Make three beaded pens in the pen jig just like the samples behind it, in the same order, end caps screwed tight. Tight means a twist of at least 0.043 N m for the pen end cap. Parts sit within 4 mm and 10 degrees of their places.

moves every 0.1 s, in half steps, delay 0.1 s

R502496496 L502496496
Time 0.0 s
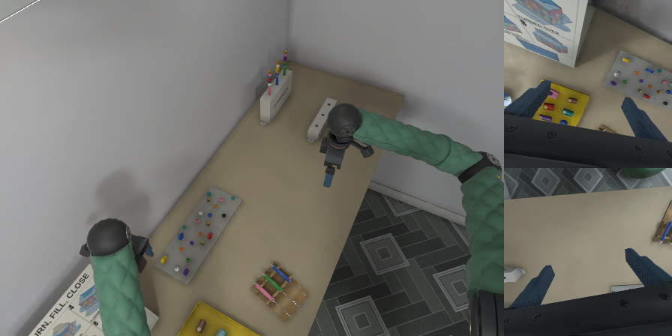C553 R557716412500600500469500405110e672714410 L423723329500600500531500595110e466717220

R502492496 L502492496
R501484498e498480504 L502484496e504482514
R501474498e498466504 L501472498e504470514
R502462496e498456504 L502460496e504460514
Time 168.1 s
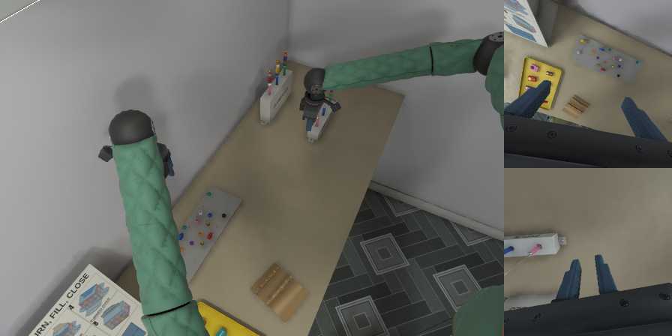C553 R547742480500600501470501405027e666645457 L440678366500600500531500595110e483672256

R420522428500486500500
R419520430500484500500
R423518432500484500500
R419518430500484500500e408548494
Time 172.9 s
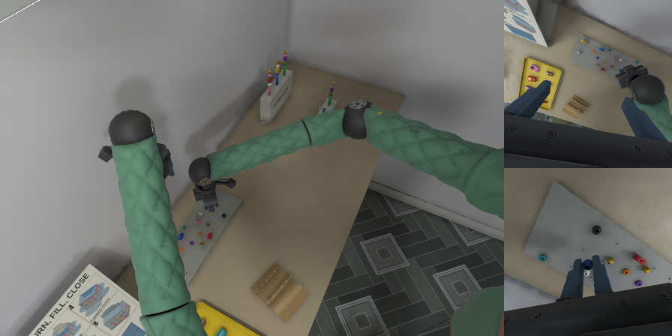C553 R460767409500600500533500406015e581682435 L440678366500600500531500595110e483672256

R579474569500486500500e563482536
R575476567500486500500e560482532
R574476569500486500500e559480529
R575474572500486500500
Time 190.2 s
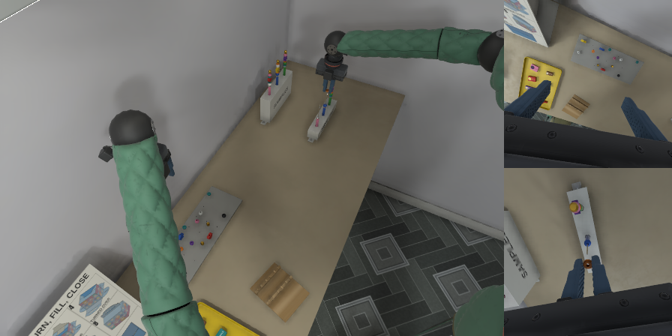C553 R570735527500600500589500455013e670641457 L441678365500600500531500595110e483672256

hold
R505506503
R510516507
R509512505
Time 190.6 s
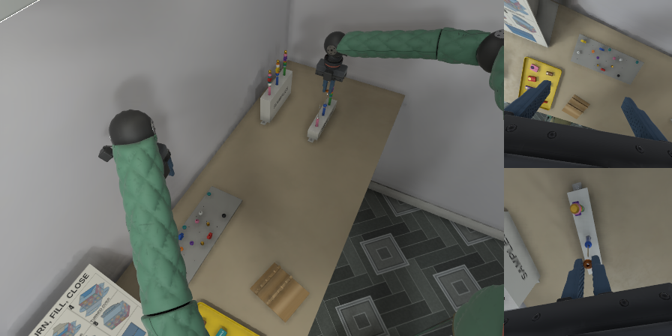C553 R571737528500600500589500455013e670642457 L440678366500600500531500595110e483672256

R504502500
hold
hold
hold
R500498496e475510505
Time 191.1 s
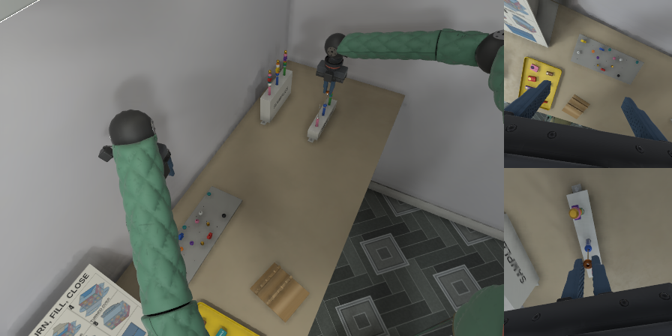C553 R571739529500600500589500455013e669642457 L441678365500600500531500595110e483672256

R501502494e473512504
R498500495
R498504495
R498506495
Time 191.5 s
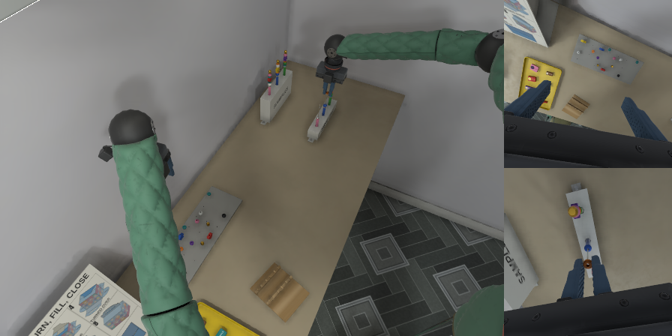C553 R571740529500600500589500455013e669642457 L441678366500600500531500595110e483672256

R502506496
R504512497
R504522500
R503534499
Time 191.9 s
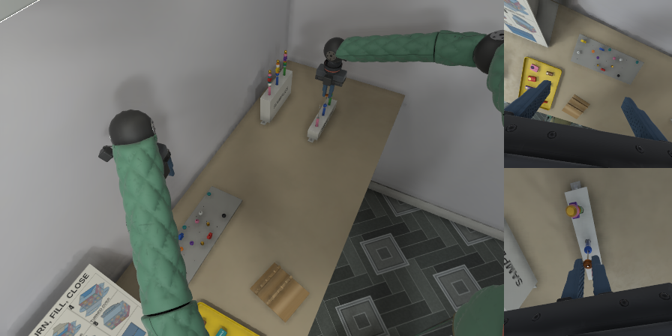C553 R571743528500600500589500455013e668643457 L441678365500600500531500595110e483672256

R503540499
R504538497
R502526496
R499510497
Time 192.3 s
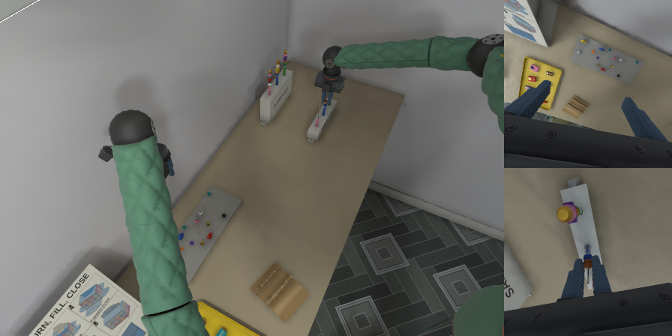C553 R571752529500600500589500455013e666646457 L440678366500600500531500595110e483672256

R502500496
hold
hold
hold
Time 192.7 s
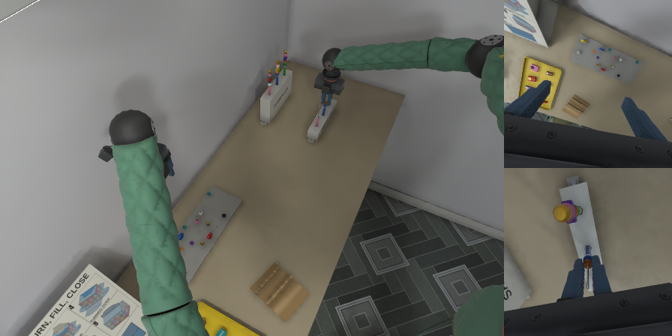C553 R571753529500600500589500455013e665646457 L441678365500600500531500595110e483672256

R501496498500500500510
hold
hold
hold
R502492496
